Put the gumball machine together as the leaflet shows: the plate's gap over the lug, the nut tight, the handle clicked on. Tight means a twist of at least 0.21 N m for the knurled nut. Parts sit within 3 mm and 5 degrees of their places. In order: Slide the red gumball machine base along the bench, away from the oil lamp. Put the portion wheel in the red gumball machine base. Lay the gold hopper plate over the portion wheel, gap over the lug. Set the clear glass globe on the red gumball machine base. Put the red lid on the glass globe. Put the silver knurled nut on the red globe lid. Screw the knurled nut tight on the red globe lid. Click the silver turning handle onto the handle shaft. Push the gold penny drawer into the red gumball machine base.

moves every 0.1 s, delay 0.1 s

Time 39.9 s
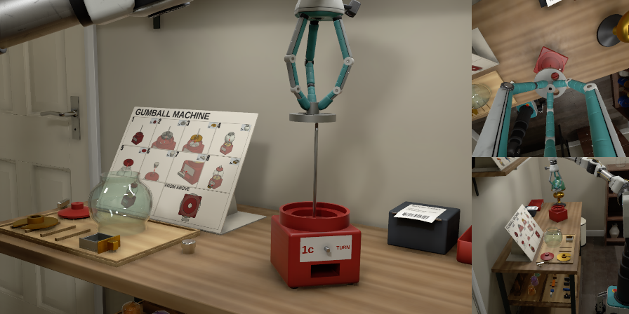C509 R534512482497600496507496400014t500488698i510507698m486507699e472466428

hold
hold
Rt499518494i475489489m532482484
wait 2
R502498500
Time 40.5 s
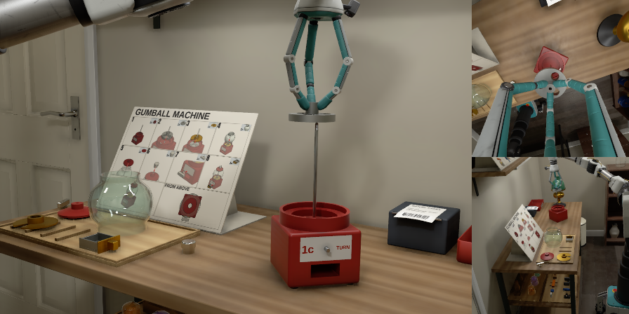C509 R534512482497600496507496400014t500488698i510507698m486508699e472466428

R506498500501500499500
R507500500
R504501500
R501503499
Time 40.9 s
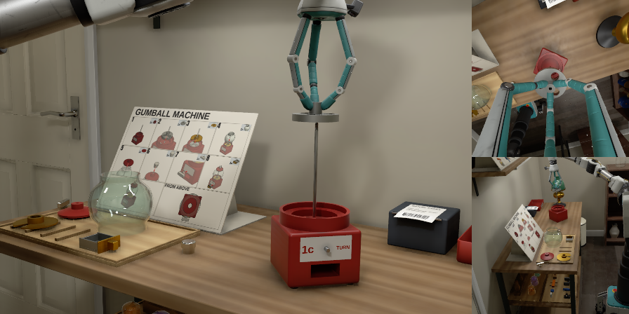C509 R536512483497600496507497400014t500488698i510507698m486508699e472466430

R500503499
R499502499
Rt499517494m532482483
hold
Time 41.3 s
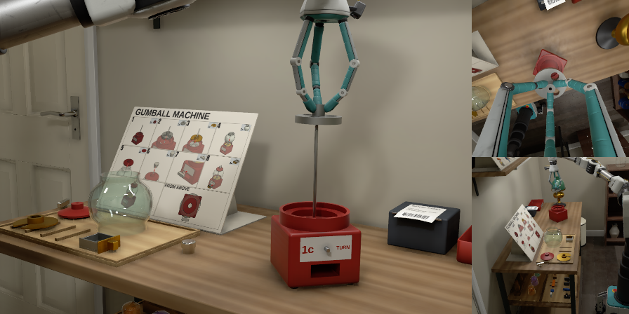C509 R537513483498600497507497400014t500488698i510507698m486508699e472467430

hold
R497497499
R496493499
R496493498
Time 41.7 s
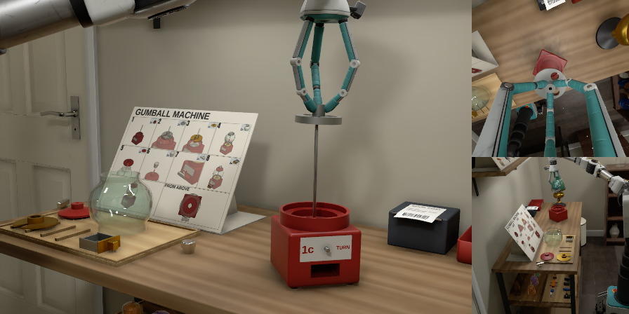C509 R537513483498600497507497400014t500487698i510506698m486508698e472467430

hold
R498496497
R499497498
R501498498
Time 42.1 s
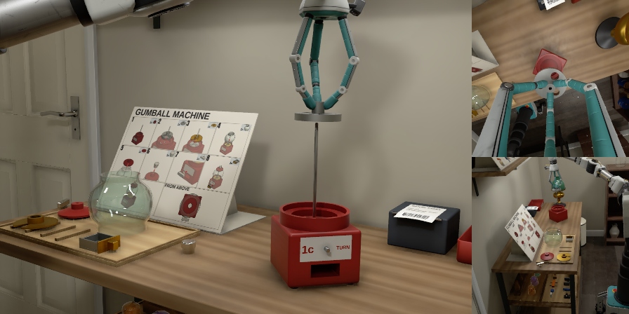C509 R536512482498600497507497400014t500487698i511506698m486508698e472466429

R500498500
hold
R498499502
R497498502
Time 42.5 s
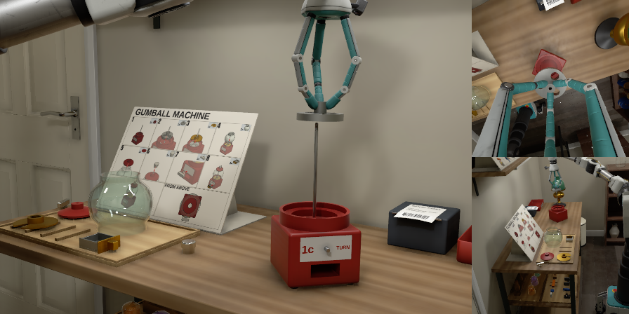C509 R537512482498600497507497400014t500487698i511506698m486508698e472466430

R496498501
R495497500
R495498499t499517494i475490490m532481483
R497501499
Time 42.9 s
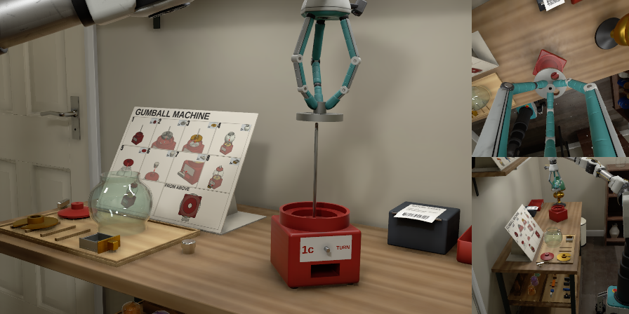C509 R537512482498600497507497400014t500487698i511506698m486508698e472466430

R499504499
R499504499
hold
hold
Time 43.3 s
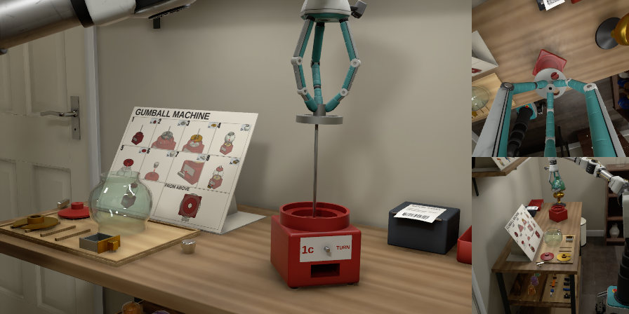C509 R537513482498600497507497400014t500487698i511506698m487508698e472467430

hold
R498494500
R498490500
R496489501501500499500
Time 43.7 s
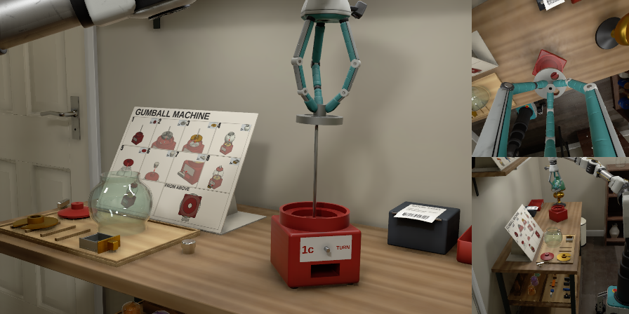C509 R537513482498600497507497400014t500487698i511506698m486508698e472467430

R494493501502500499500
R493499500
R495504499501500499500
R496506499
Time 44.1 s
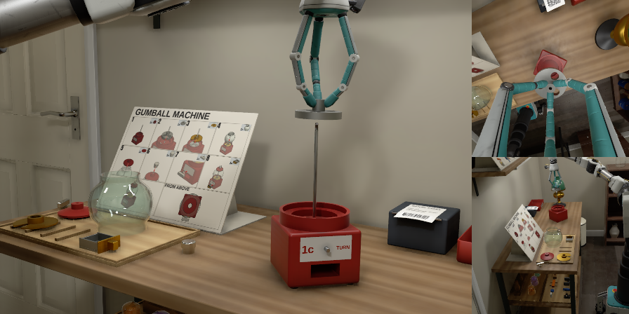C509 R536511482499600498507498400014t500487698i511506698m487508698e472466429

R497506499
R497504499
hold
hold
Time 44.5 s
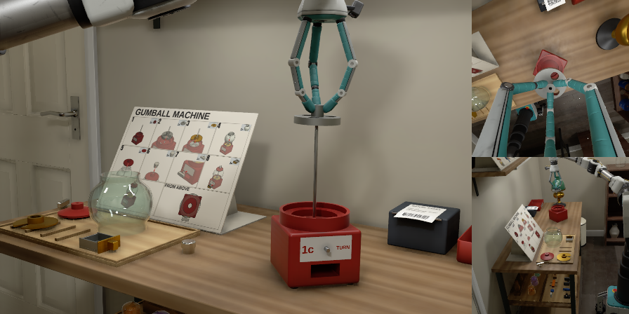C509 R536514482499600498507498400014t500487698i511506698m486508698e473468426

Rt499517494m532481482
Rt499517494i475491489
Rt499517494
R498500500t499517494
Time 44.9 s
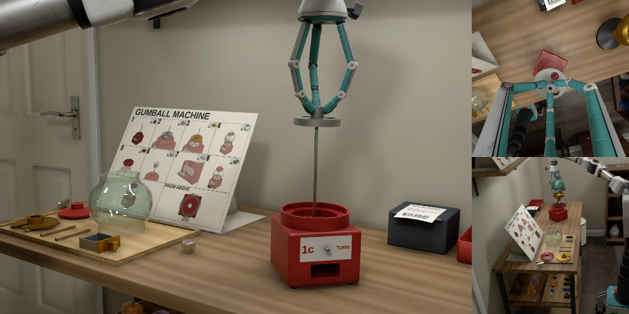C509 R536514482499600498507498400014t500487698i511507698m487507698e473468426

R498503500t499517494
R498506500t499517494
R497508500t499517494
R497508500t499517494
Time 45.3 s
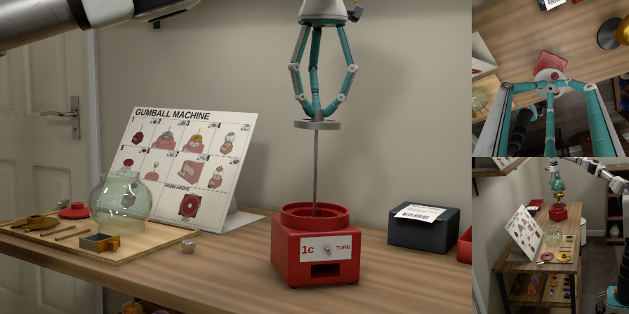C509 R536516482499600498507498400014t500487698i511507698m487507698e473468426

Rt499517494
Rt499517494
Rt499517494
Rt499517494
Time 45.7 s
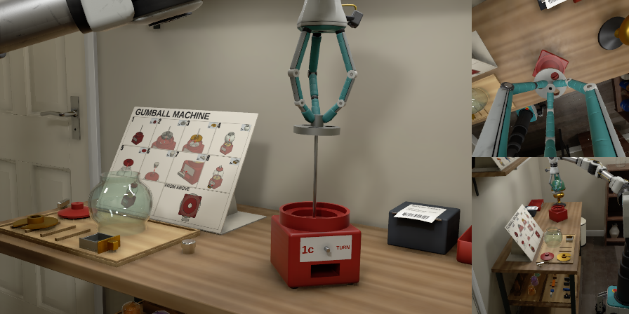C509 R536518482499600498507498400014t500487698i511507698m487507698e473469425

Rt499517494
R497499500t499517494
R497504499t499517494
R498513499t499517494
R498528499t499517494
R497542500t499517494
R497553501t499517494
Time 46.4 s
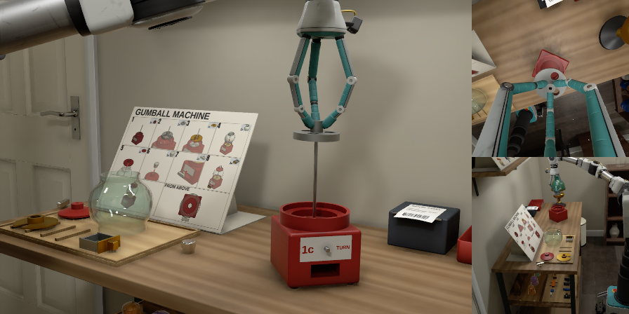C509 R536523482499600498507498400014t500487698i511507698m487507698e474473422

R497560500t499517494
R497562500t499517494e505525490
R497561498t499517494
R497551498t499517494
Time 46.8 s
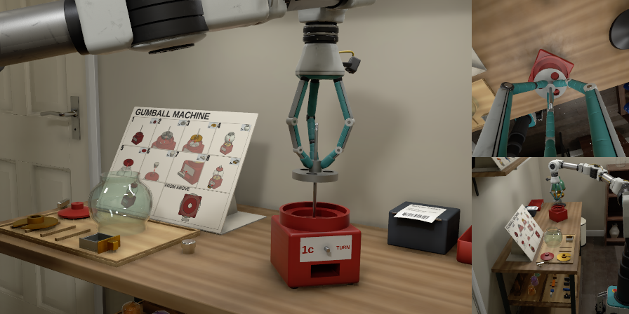C509 R536540483499600498507498400014t500487698i511507698m487507698e476480419

R498539499t499512496i481493493m525485488
R498523500t500504499i493498498m509495497
Rt500499500i500501500m499500500
R498502500t500499500i501501500m499501500
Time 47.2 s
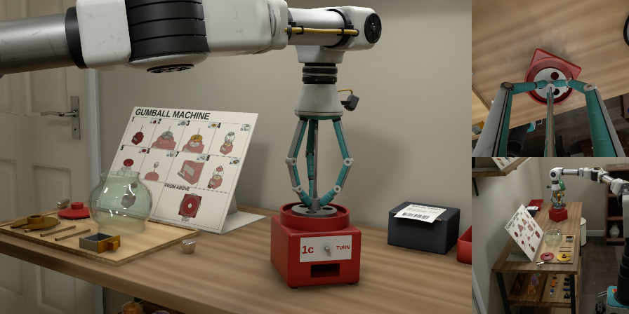C509 R536555482499600498507498400015t500487698i511506698m486508698e476485417

Rt500499500i501501500m499501500
Rt500498500i502501500m499501500
Rt500494500i506504500m495503500
Rt500487500i511507500m490506500
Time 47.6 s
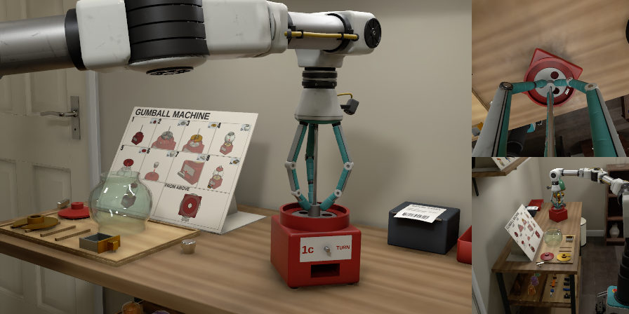C509 R536556482499600498507498400021t500484699i514508699m484509699e476485417

Rt500483501i515509501m486508501
Rt500481501i516509501m484509501
Rt500482501i516509501m484510501
Rt500487500i512506500
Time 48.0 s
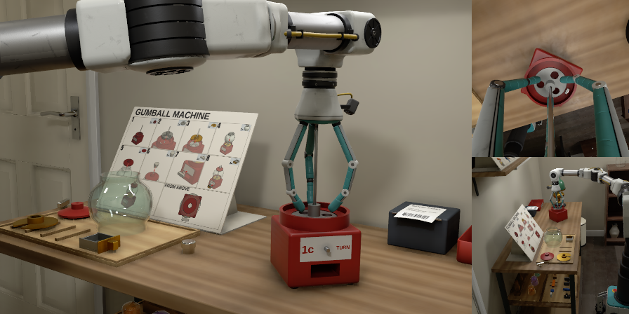C509 R536556482499600498507498400061t500463700i531518700m468519700e476485417

Rm494503500
hold
hold
hold
R499492499
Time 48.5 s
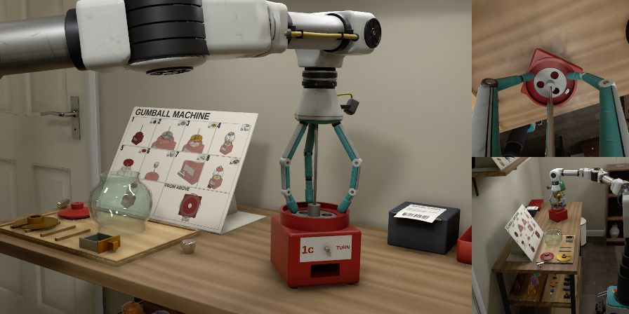C509 R536556482499600498507498400081t500453699i540523700m459523700e476485417

R497484499
R489471500500503500500
R476463501500507500500
R459461503500511500500
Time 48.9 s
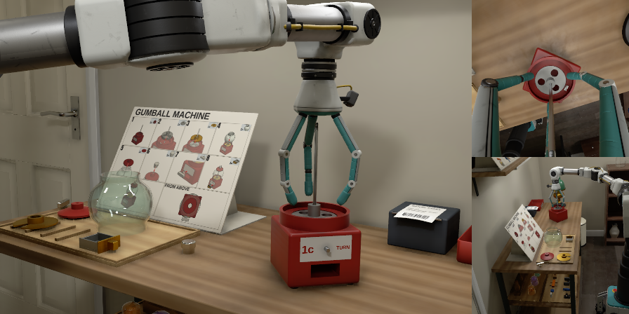C509 R534551482499600498505498400081t500453699i540523700m459523700e476484416

R444465505500514500500
R435472510500515500500
R431478513500516500500
R430483517500516500500e497493490
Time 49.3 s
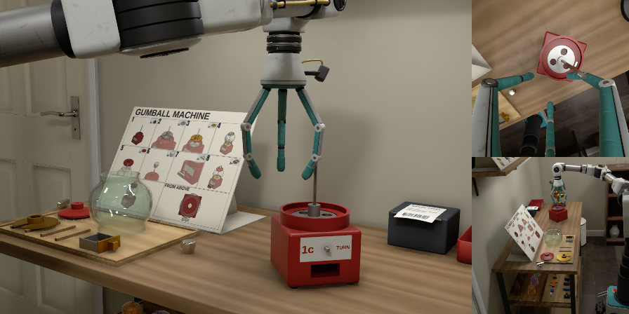C509 R518541485500600499490499400081t500453699i541523700m459523700e475480409

R429487518500516501500t500503500i497499500m503499500
R429490521500516501500t500508500i493496500m508496500
R429492523500516501500t500512500i489494500m511494500
R431493527501515501500t500512500i489494500m511494500
